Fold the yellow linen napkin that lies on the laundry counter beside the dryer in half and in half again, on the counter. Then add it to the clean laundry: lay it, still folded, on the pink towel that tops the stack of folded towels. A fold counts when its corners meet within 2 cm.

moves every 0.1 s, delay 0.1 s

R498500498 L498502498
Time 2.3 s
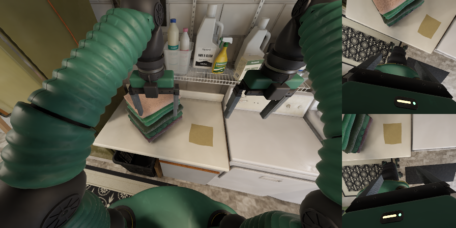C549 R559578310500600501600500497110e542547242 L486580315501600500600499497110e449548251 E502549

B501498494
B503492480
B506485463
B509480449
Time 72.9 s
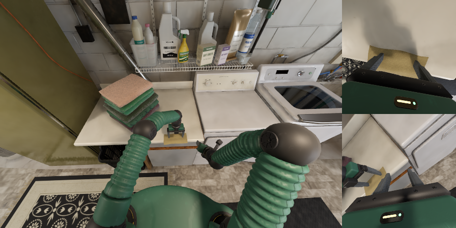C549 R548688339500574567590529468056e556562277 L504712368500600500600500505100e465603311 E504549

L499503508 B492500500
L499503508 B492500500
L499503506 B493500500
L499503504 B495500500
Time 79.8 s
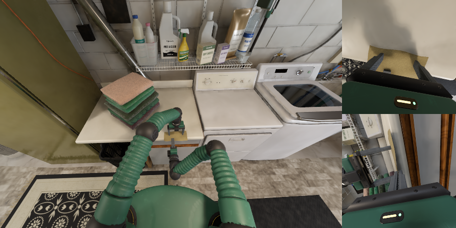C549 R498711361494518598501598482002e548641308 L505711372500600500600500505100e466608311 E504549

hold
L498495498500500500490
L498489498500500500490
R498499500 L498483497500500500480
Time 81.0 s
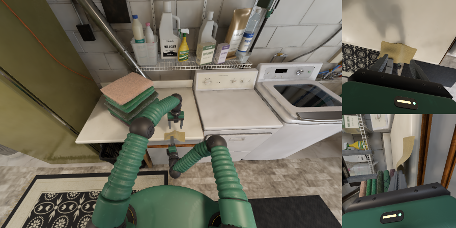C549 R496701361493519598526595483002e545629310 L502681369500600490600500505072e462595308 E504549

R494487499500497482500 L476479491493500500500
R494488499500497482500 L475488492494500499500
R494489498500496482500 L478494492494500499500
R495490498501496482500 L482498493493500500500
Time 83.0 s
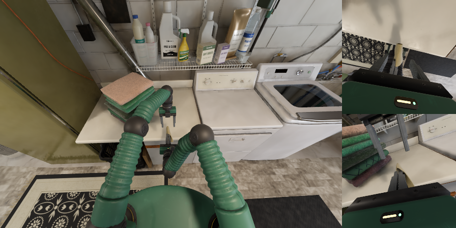C549 R489686356495525597600503505002e520600303 L491674366501597476600500506072e457597310 E504549

hold
hold
hold
hold
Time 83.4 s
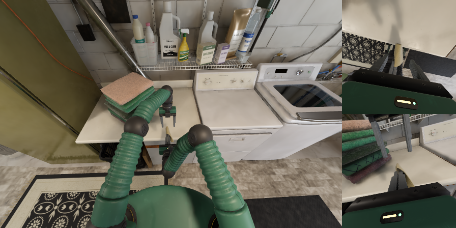C549 R489686356495525597600500506002e519599303 L491674366501597476600500506072e457597310 E504549

hold
hold
hold
hold
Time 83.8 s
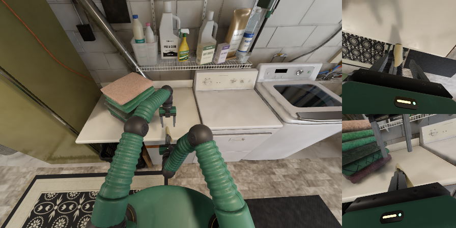C549 R489686356495525597600500506002e519600303 L491674366501597476600500506072e457597310 E504549

hold
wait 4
L498507496500500500482
L497514495
L496521493
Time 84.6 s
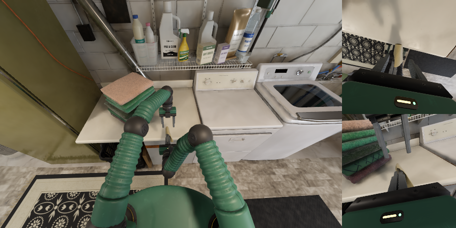C549 R489686356495525597600500506002e519600303 L491676366501597475600500506054e457597310 E504549

L496524492
L497524492
L497522493
L497519494
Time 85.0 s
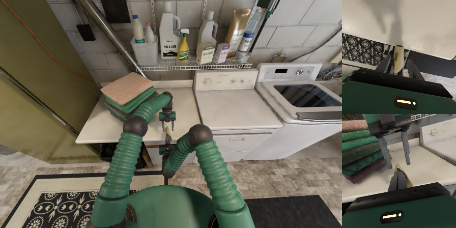C549 R489686356495525597600500506002e519600303 L490686363501597475600500506054e456598310 E504549

L498516495
L499512495
L499509496500500499500
hold
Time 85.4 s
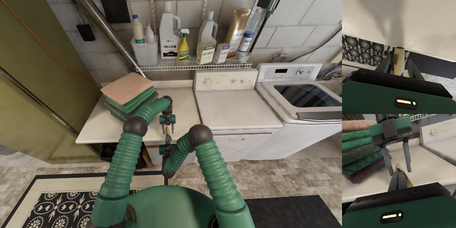C549 R489686356495525597600500506002e519600303 L490691362502597475600500506054e456599311 E504549

hold
hold
L496502497500500500476
L495504495
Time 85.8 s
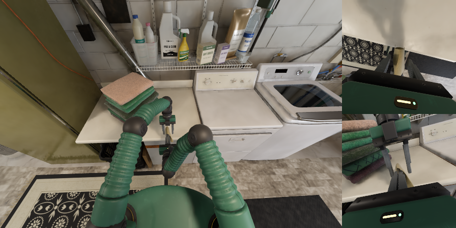C549 R489686356495525597600500506002e519600303 L490692362502597475600499506044e455599311 E504549

L495505496
L496504497
hold
hold
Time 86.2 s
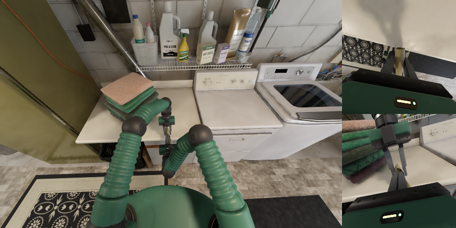C549 R489686356495525597600500506002e519600303 L489693361502597475600500506030e455598311 E504549

L498501498
hold
hold
hold
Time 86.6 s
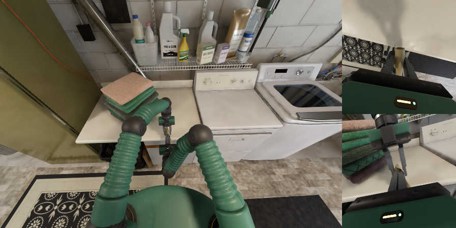C549 R489686356495525597600500506002e519599303 L489693361502597475600500506030e455598311 E504549

hold
hold
L498502498500500500470
L498504498
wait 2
L496502498
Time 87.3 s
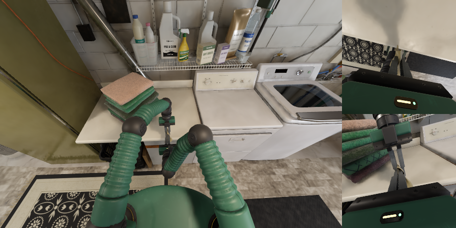C549 R488687356494526596600500506002e519599303 L489694361502597475600499506008e455599311 E504549

hold
hold
hold
hold
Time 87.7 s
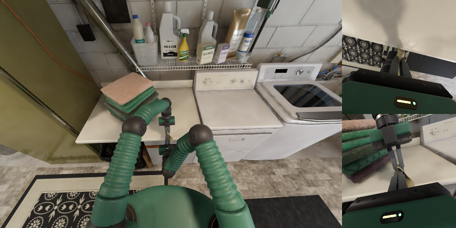C549 R488687356494526596600500506002e519599303 L489694361503597475600499506008e455599311 E504549

hold
R499499499501501499510
R497499497501501499507e510501503
R498499496e510501503 L495502499
R499498494e507498501 L495502501
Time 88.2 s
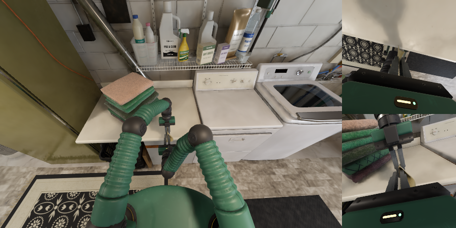C549 R487687355494526597600500506007e520600303 L489694361502597475600499506007e455599311 E504549

R499497491 L497502502
R500497488 L497501504501500500500
R500497487 L497499508503500500500
R499497489 L498498510503501500500
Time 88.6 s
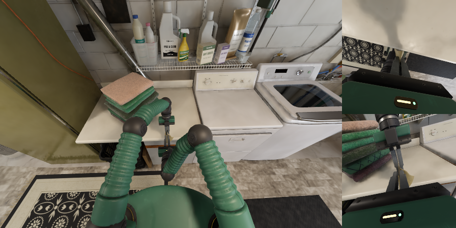C549 R488685351494525597600500506008e519599302 L488694363502597476600500506004e455600311 E504549

R500498490 L499497512505502500500
R502498492501499500500 L499497514507502500500
R507499494501493500500 L499496514508502500500
R513499497501487500500 L499497513509502500500
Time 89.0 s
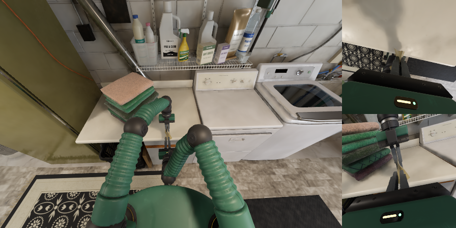C549 R490684348491524597600500510008e520598302 L489692369501599484600500503004e456600311 E504549

R520499497500484500500 L499498511509502500500
R527499496500484499500 L499498508509502501500
R535498496500484499500 L498499504508502501500
R543497496500483500500 L498499502507501500500
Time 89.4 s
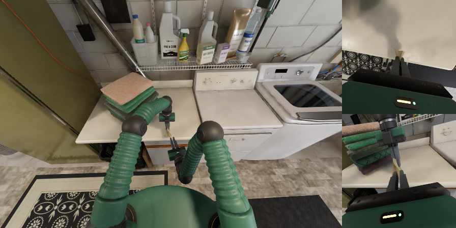C549 R501683347469525592595499532008e531592302 L489691373499600496600501500004e456594309 E504549

R548497496500483501500 L499500501505501500500
R549498496500483500500
R550498497500483500500
R550498498500483500500
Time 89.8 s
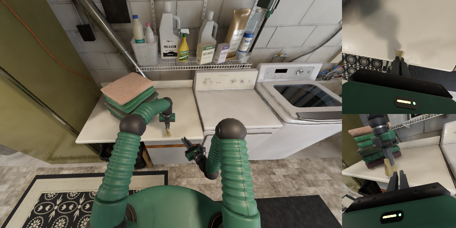C549 R521682346448525582584500554008e547588301 L488691374499600501600501499004e456592308 E504549

R550498498501483500500
R549498497501483500500
R544498497500483499500
R537499498500483499500
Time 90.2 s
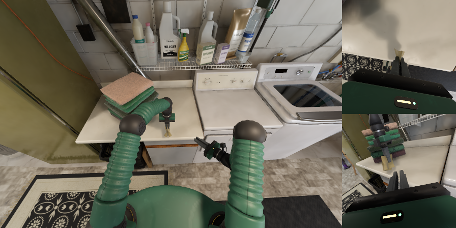C549 R542681345430524567569500572008e560589299 L488691374499600501600501499004e455591308 E504549

R529499498500483500500
R521499498500485500500
R511499499500490500500
hold
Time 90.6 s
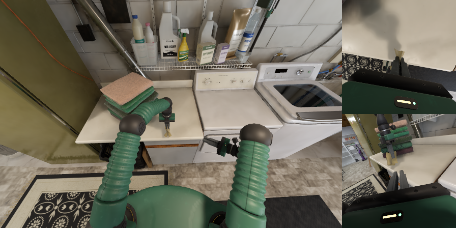C549 R552681344418525551553500585008e566594299 L488691374499600500600501499004e455591308 E504549

hold
hold
hold
hold
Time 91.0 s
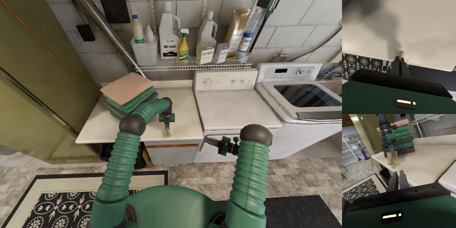C549 R552681345417525551552500585008e567594299 L488691374499600500600501499004e455591308 E504549

R498500499
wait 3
Le505508503
Le500510505
Le498511505
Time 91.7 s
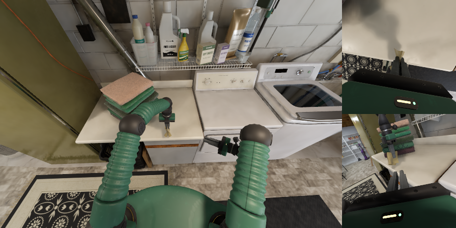C549 R552681345417524551552500585008e567594300 L488691374499600500600501499004e452592309 E504549

L497500499500500499500e499512505
R498500499500500500492 L498500499500503499500e502511504
L501501501502510499500e508507502
R499500500500500498500 L505500504503516499500
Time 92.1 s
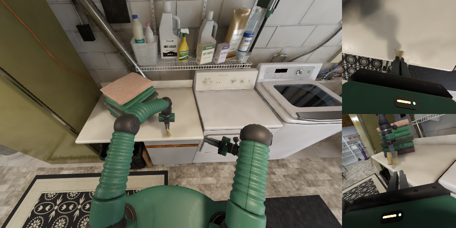C549 R552680344417525551552500585000e567594299 L488691374500600500600500496004e448594310 E504549

R500500501498499493500 L510500507504519500500
R502500502497498488500 L513500509505519501500
R503500504496497486500 L516502510506519501500
R505500506496497486500 L519502511506519501500
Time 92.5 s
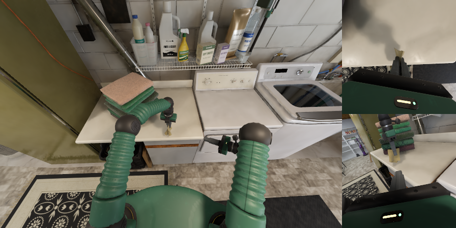C549 R553681345420535548550497586000e562589298 L493691378500600506595502470004e451596310 E504549

R506500507495497487500 L523502512506519502500
R508500509496498487500 L525502513507519502500
R509501509496498486500 L525502512507519502500
R510501510496497486500 L524502511507519502500
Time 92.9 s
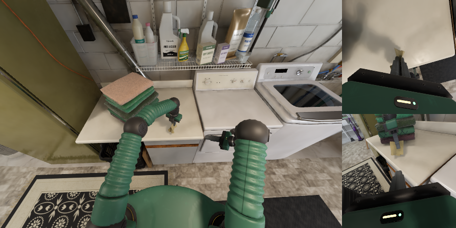C549 R556681349426553543546493588000e555583297 L503692384500599515584508446004e458601311 E504549

R509501510495497486500 L522502509508519502500
R509501510495497486500 L521503508509518502500
R509500509496498486500 L520503507509518503500
R509500509496498487500 L518503506509518503500
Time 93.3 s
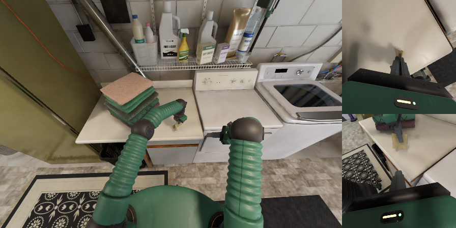C549 R561681353436569535540490591000e549581296 L513693389502597525566517427004e464604310 E504549

R509501510496497487500 L516503505510518502500
R509501510496497486500 L513502504510518502500
R508501510496497486500 L510502502510518503500
R507501510496498486500 L508502501511517504500
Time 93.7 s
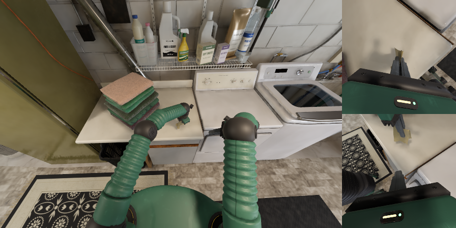C549 R565681358450581529534489593000e543581297 L520694392506593536544530415004e465602309 E504549

R506502511496498486500 L505502500511516504500
R506502512496497486500 L502502500512516503500
R505502514496497486500 L500503499513515503500
R502503515496498486500 L499504498514514503500e518493490
